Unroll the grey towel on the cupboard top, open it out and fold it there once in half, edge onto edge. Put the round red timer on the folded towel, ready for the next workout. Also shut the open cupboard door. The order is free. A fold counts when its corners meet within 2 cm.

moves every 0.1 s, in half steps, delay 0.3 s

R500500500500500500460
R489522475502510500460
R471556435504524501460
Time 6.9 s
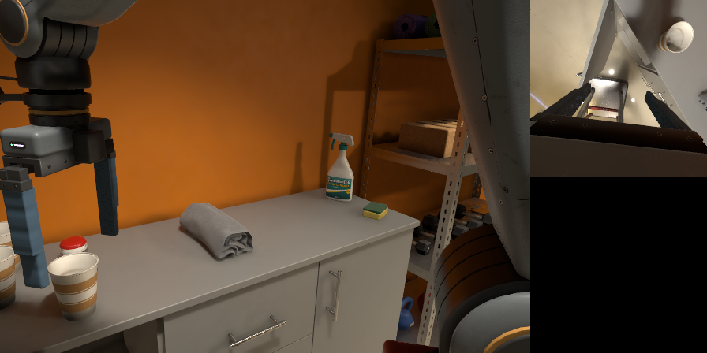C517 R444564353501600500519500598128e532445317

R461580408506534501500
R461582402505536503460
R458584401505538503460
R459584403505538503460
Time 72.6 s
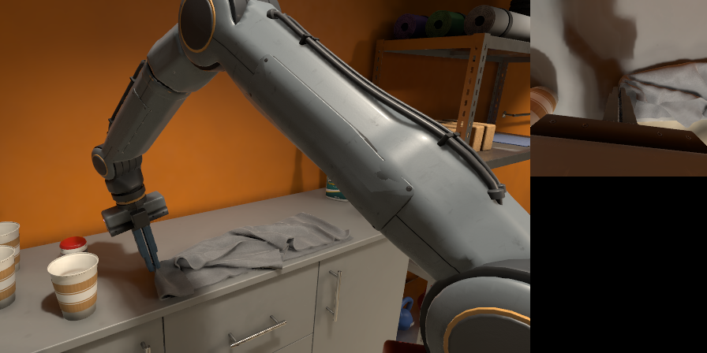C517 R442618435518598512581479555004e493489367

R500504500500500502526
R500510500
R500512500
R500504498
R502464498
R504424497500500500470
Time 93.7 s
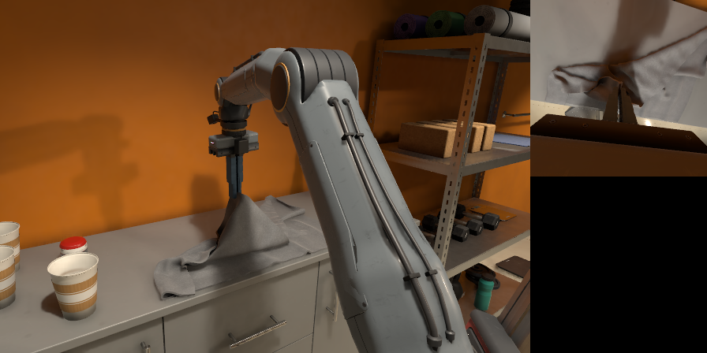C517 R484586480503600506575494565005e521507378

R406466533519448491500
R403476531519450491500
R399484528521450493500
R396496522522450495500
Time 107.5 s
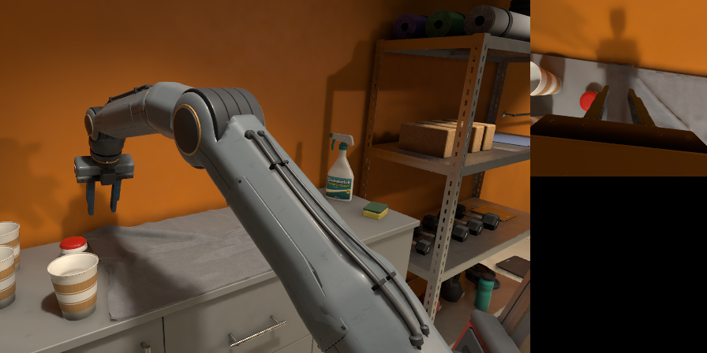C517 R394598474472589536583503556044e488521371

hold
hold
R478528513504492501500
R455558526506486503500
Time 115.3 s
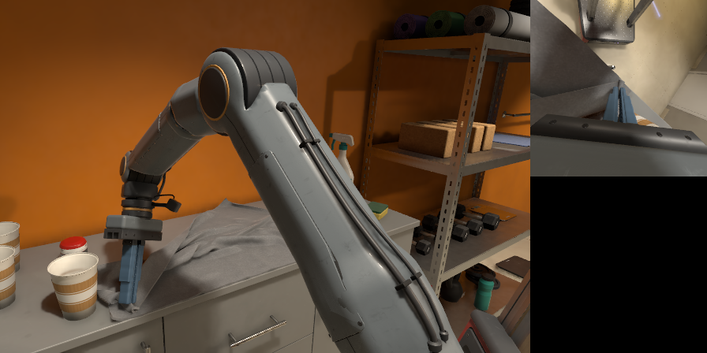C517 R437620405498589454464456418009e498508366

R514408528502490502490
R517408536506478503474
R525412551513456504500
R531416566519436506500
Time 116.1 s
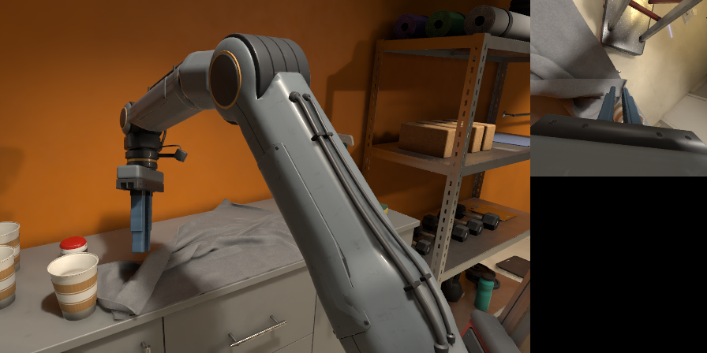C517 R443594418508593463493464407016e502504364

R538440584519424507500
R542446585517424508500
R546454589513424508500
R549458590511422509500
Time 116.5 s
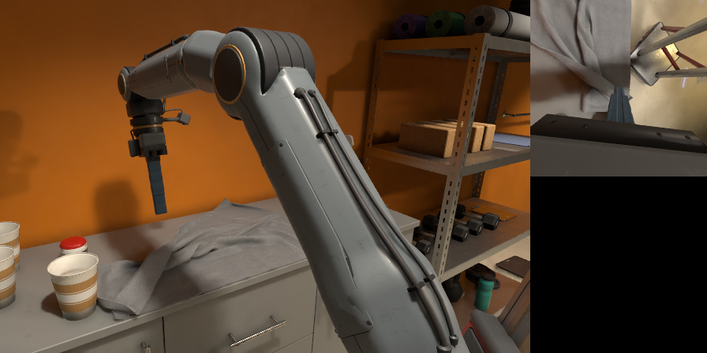C517 R449579434516598485547479414000e504502363

R553466594511422507500
R555468593511422507500
R555470593509422507500
R555468591509422507500
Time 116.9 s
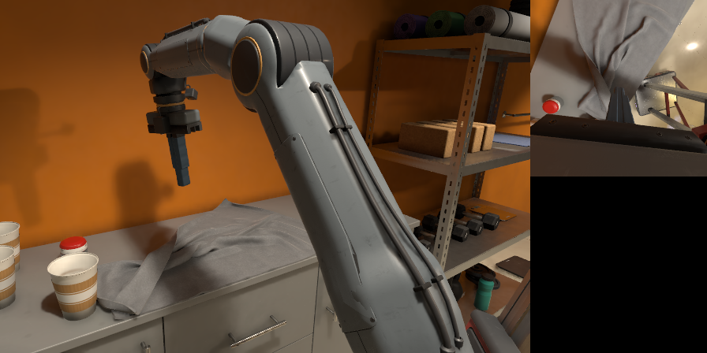C517 R459569454512599503587491452000e510500364

R553468592509422507500
R550470586509426505500
R529484553506454503500
R510494517
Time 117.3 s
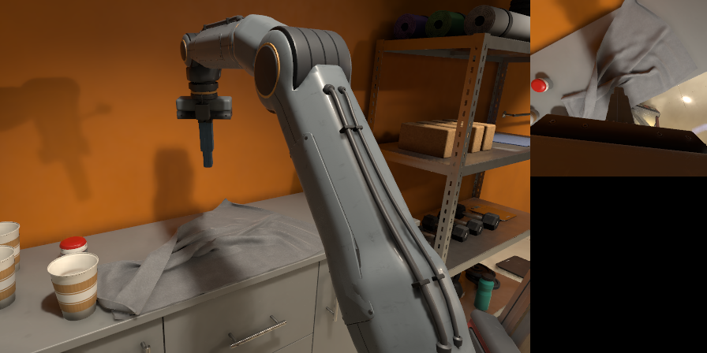C517 R470562473501599513600498507000e517502370

hold
hold
R526536531506502501500
R555570561511506505500
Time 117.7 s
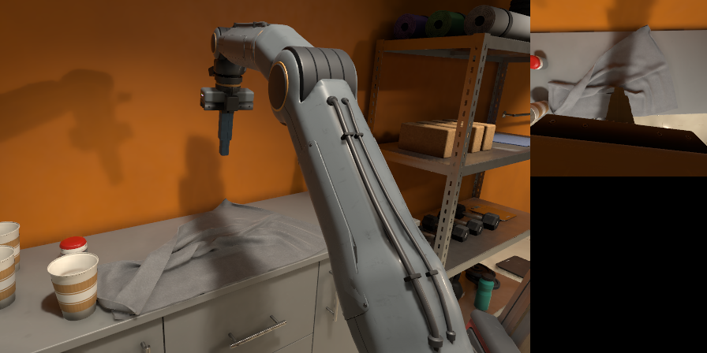C517 R477558485492598516591500541000e520506377

R571588577513508506500
R569582575517508506500
R569582575517508504500
R569582575517508504500
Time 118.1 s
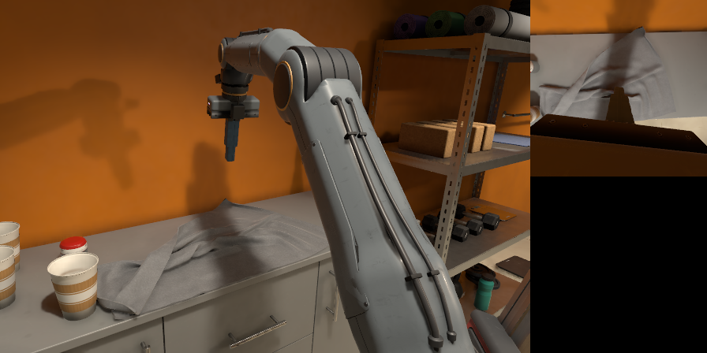C517 R483565492492598520592500539000e523506378

R569584575517508506500
R569584575517508506500
R567586576515508506500
R558588573515506504500
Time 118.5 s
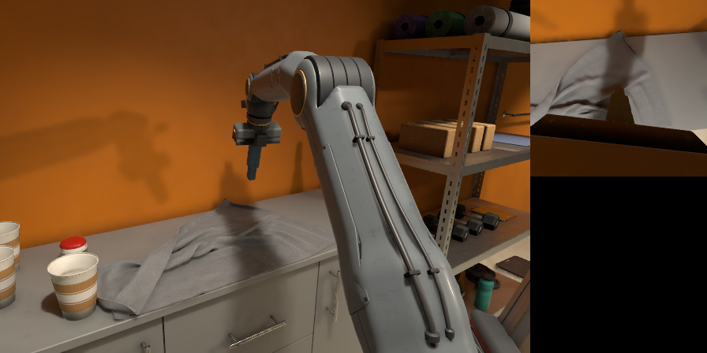C517 R498583508489595531594499534000e529510383

R542584559510504503500
R522580543506504501500
R511578537504502501500
R504574530
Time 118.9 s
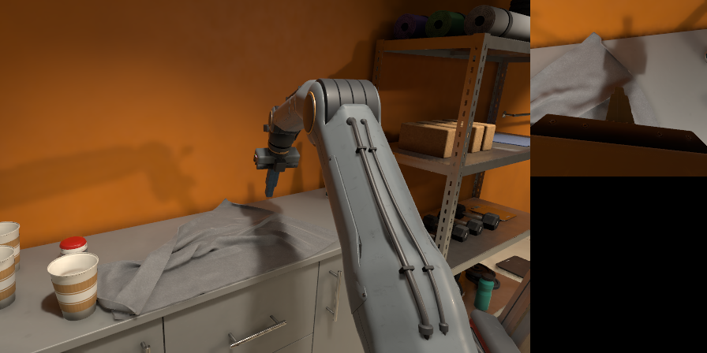C517 R512602524487591541596500529000e535518392

R500556516
R501536508
R515518508
R532506514
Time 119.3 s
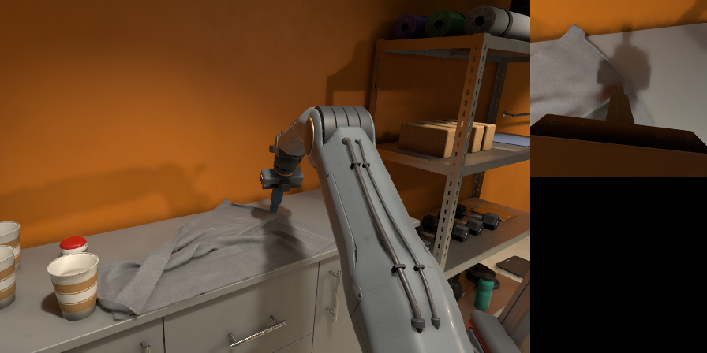C517 R515619532487589543596500528000e536529399

R541504517
R541504519
R541504519
R541504519
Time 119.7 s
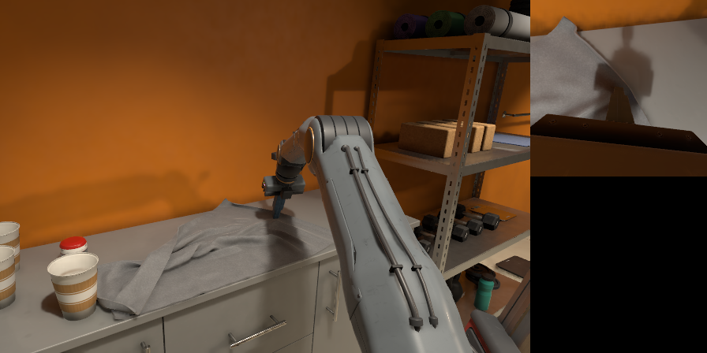C517 R518623534487589544596500528000e537533401

R543504518
R541502519
R541504519
R539498517
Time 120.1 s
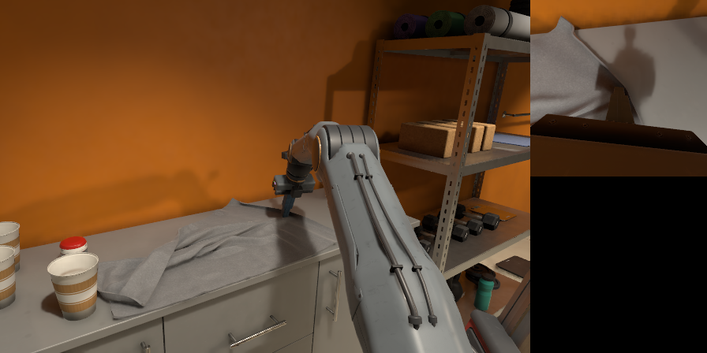C517 R526623538487589544596500528000e541537404

R527466502
R509430489
R489406481
R471414480500498498500
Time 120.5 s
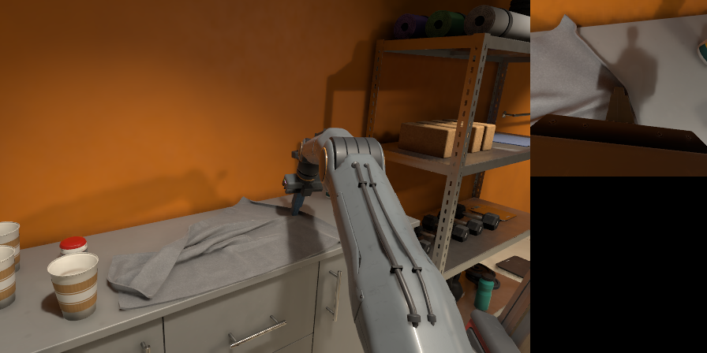C517 R534623542487589543596500528000e545543407

R445418479500494500500
R421426480500492500500
R409434482500492500500
R405432483502492500500
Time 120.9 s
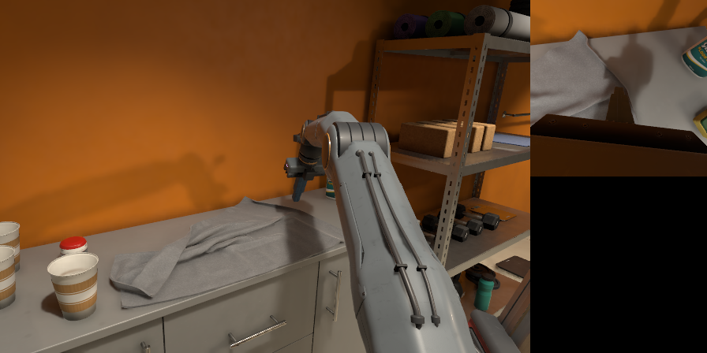C517 R533607539487589544596500529000e545534402

R407434482502492502500
R413438482500492502500
R446462489
R479488497500498500500
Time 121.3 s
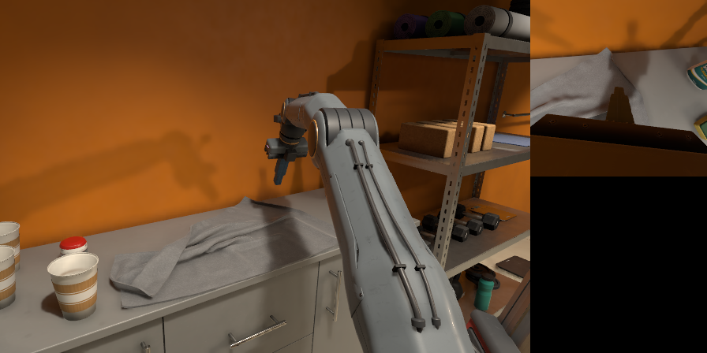C517 R515591535485589544594499534000e537528399

hold
hold
R472522459489494495500
R444542417481488491500
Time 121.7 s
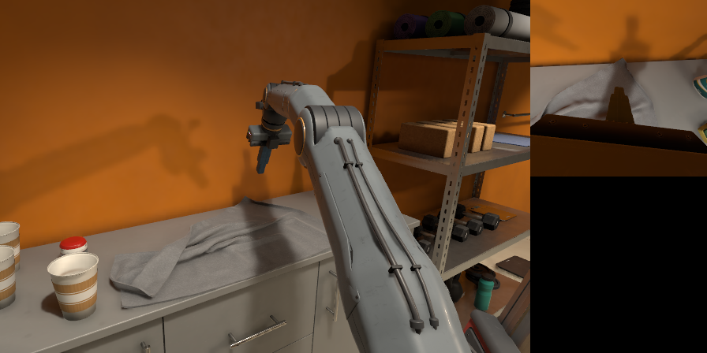C517 R502583533483588543593500538000e532528398

R431548396476486487500
R436548398474486485500
R434550398474484485500
R434550398474486487500
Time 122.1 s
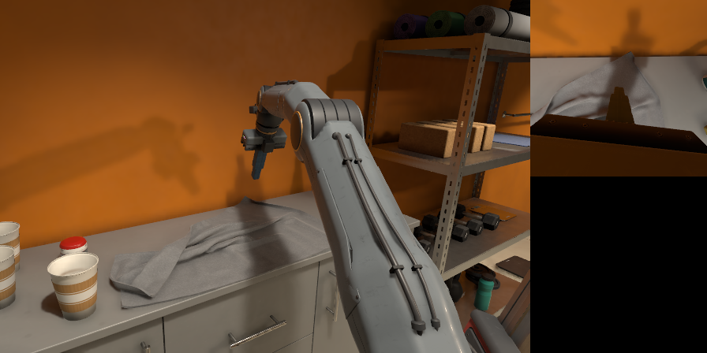C517 R496588524484592537591499542000e529523394

R439554405476488489500
R443562419481488491500
R456566441487492494500
R467570462492496497500
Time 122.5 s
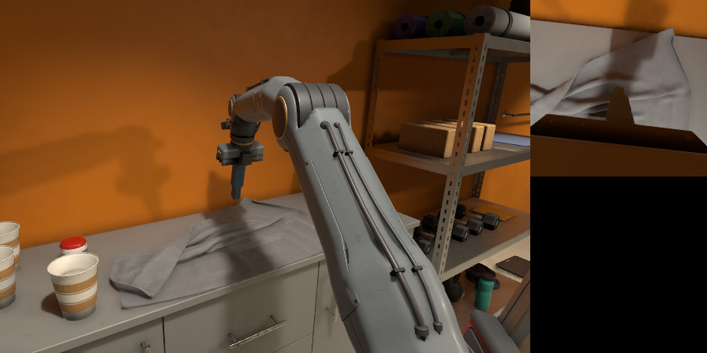C517 R483598502491598518586499551000e521518389

R475574477
R480570485
R489554491
R494534499
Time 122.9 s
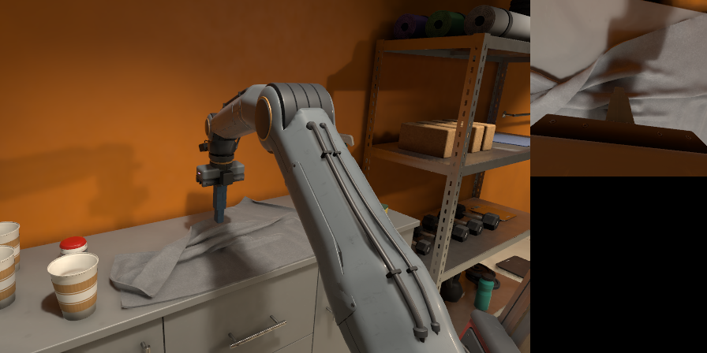C517 R473612489495600508582500557000e515519387

R488516516
R478506533
R471504542
R471502542
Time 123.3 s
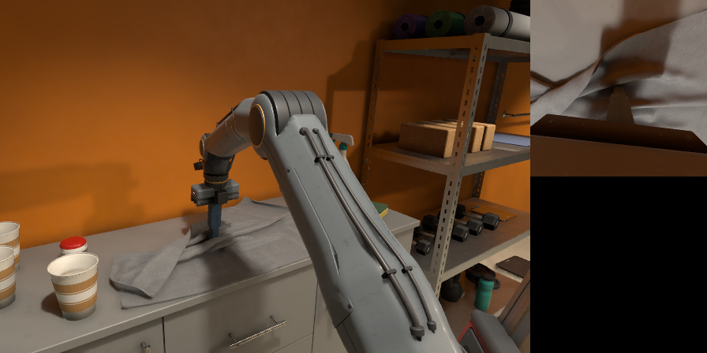C517 R470624486495600507582500557000e513522388

R469504542
R473496542
R488464530504502501500
R507426519507504505500
